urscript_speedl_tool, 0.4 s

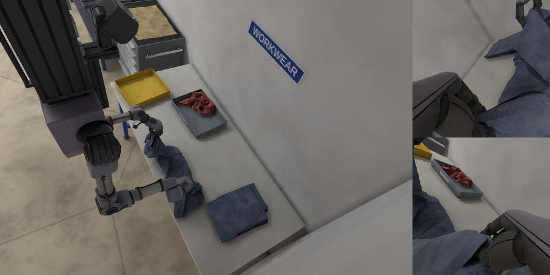R 88 1423 628, 9 99 15, 51 -17 84, 0, tips 22 61 116, 24 82 129, 5 47 126, -13 68 122, -33 69 110. L -102 1409 968, 17 98 -3, -97 17 19, 2, tips 14 -32 124, 21 -49 125, 5 -49 127, -11 -45 121, -28 -48 109. Base. Camera 2415, 13 81 57, 99 -16 0

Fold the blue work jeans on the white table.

speedl(in_tool([0.005, -0.016, 0.061, 0.06, -0.01, 0.00]), a=5) # right
rq_move(255) # right
set_thumb([0.000, 0.000, 0.000]) # right
set_index([0.000, 0.000, 0.000]) # right
set_middle([0.000, 0.000, 0.000]) # right
set_ring([0.000, 0.000, 0.000]) # right
set_little([0.000, 0.000, 0.000]) # right
speedl(in_tool([0.003, 0.018, 0.067, -0.05, -0.01, 0.00]), a=5) # left
rq_move(255) # left
set_thumb([0.000, 0.000, 0.000]) # left
set_index([0.000, 0.000, 0.000]) # left
set_middle([0.000, 0.000, 0.000]) # left
set_ring([0.000, 0.000, 0.000]) # left
set_little([0.000, 0.000, 0.000]) # left
set_base([0.000, 0.000, 0.000])
